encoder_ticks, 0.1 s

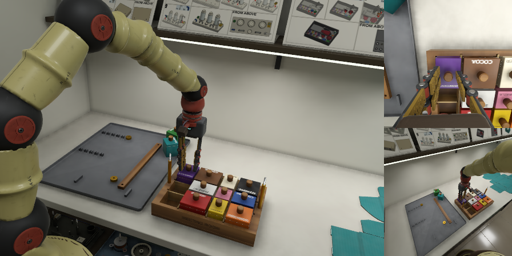R joints -6 7 32 87 0 53 -21, 589 62 959, 0 0 -100, 46 -89 0, 34. Torso joints 150. Base. Camera -55 -549 1545, 65 61 -45, 71 -70 6
1976,2128,2412,3042,2046,2656,1808,34,150,0,0,2048

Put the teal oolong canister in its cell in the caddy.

1977,2123,2406,3041,2046,2669,1807,34,150,0,0,2048
